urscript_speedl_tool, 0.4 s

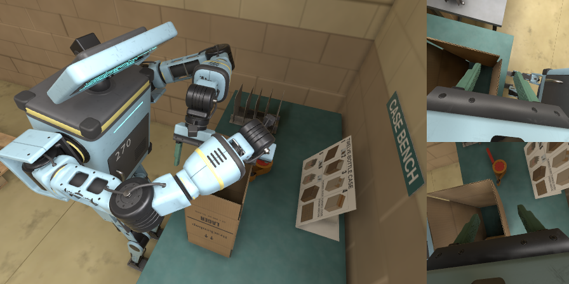R 151 592 517, 17 86 48, 94 0 -33, 78. L -53 590 470, -16 87 -47, -94 0 33, 68. Base. Camera 1070, 3 72 70, 100 -4 0

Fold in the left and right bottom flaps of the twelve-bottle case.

speedl(in_tool([-0.198, -0.102, -0.128, -0.01, 0.08, 0.00]), a=5) # right
rq_move(24) # right
speedl(in_tool([-0.201, -0.086, -0.124, 0.00, 0.08, -0.01]), a=5) # left
rq_move(22) # left
set_base([0.000, 0.000, 0.000])
